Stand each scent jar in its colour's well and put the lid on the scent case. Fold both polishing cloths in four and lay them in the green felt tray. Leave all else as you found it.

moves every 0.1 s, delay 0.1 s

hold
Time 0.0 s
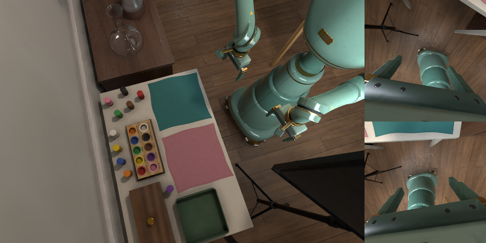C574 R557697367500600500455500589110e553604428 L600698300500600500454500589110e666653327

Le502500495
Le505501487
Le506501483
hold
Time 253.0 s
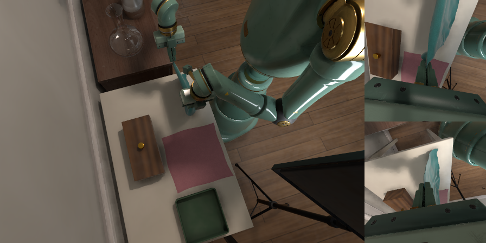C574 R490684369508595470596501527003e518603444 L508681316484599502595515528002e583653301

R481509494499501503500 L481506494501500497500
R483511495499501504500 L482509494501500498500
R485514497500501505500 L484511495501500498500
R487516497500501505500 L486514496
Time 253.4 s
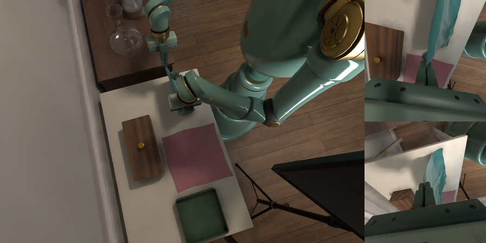C574 R482689367503595469597505526003e518606438 L500685314488599504595510528002e574652300

R488517497499502505500 L487517496
R489518497499502505500 L488518496
R490518497500502506500 L488518496
R491519497500502506500 L490519497500500502500
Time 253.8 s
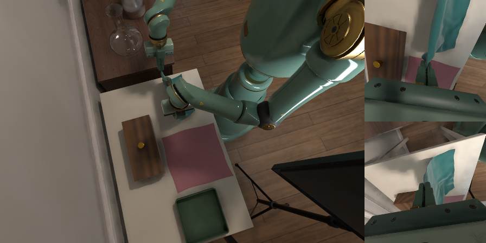C574 R477697366496595468597512523003e521611433 L494693312489599504596510528002e571651297

R492519498499502506500 L491519497
R494517498499501506500 L493518498499500502500
R495515498500501506500 L495515499499500502500
R496512499500501504500 L497512499499500502500
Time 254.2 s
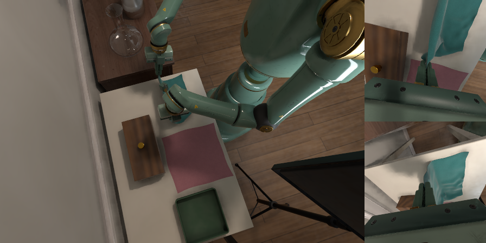C574 R474705364487594468596520521003e524616428 L491700311486599503595512528002e569650295

R498509500500501503500 L498509499500500502500
R499504500 L499505500
L500501500
R500500500
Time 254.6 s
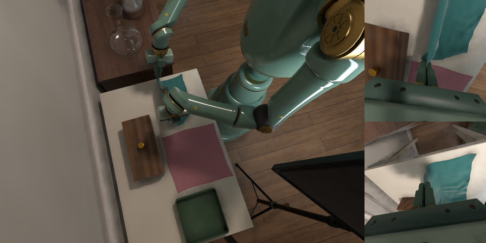C574 R473707364484593468595523520003e525618427 L490703311485599503595514528002e570650295

hold
hold
R502502501500500501500 L503502501499500501500
R505506501501501502500 L507506502499500503500
R507509502501501502500 L511510503499500505500
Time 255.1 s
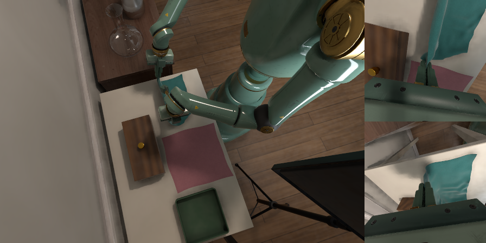C574 R474709365483593468595524520003e525619427 L491704311483598502595516528002e572651294

R509511502501500502500 L514512504499500506500
R510512503502500503500 L515513504498500506500
R511511503501501503500 L514513504498499506500
R511511503501501502500 L514514505498499506500
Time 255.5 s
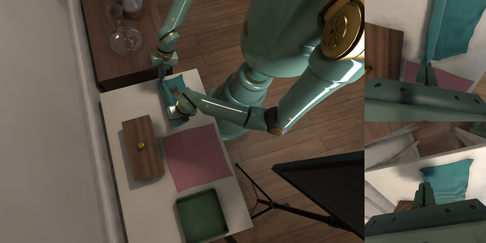C574 R478714366479593470594527520003e527621429 L497710313474597499593525528002e581652293

R511511504501500502500 L515513504498500505500
R512510503501500502500 L515513504498500505500
R512510503502501502500 L515513504498500505500
R512510503 L515514504498500504500
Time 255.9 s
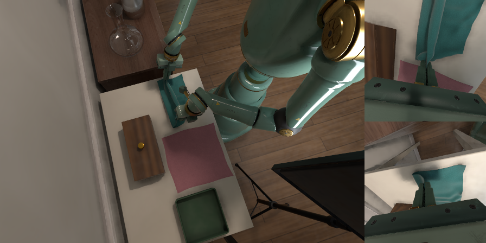C574 R483718367476593472593530519003e528623430 L504716315467594496590533527002e589651292

R512510503502500501500 L514514504498500504500
R511510504503500501500 L514515504498500504500
R511510503503500501500 L514514504498500504500
R511510502503500501500 L513513504498500503500
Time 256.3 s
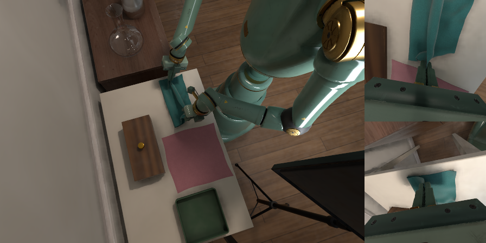C574 R488723369475594476593530520003e530625430 L510723316462592494588539526002e595651293

R509508502 L511512503498500502500
R506506502502500501500 L508509502
R505505502 L505506502
R503503501501500500500 L503504501
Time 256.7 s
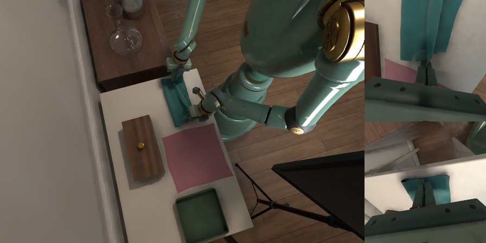C574 R491726369474594478593531521003e531627429 L513727317460591492588541526002e597651294

hold
hold
hold
R502500501500500500507 L502499501500500500514
R504500501500500500519 L504498501500499500520
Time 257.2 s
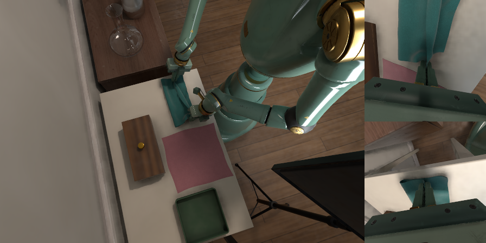C574 R491726369474594479593530521004e531627430 L514727317460591492588540526002e597651294

R506499501 L506498502
R508499502500499500510 L508498502500500500510
R510499503 L510497503
R513499504500500500504 L511497503500500501504
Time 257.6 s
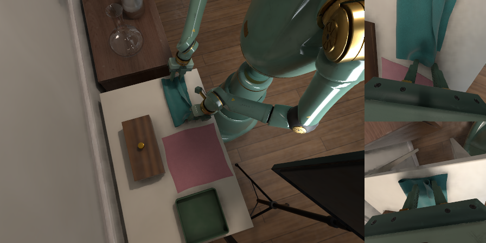C574 R494726370474594479593531522032e531627432 L517726318460591492588540526032e600651294

R515499504 L513496504
R516498505 L513493504500500500504
R515493504501500497500 L510487503501501497500
R511487503502499494500 L505481501502500494504
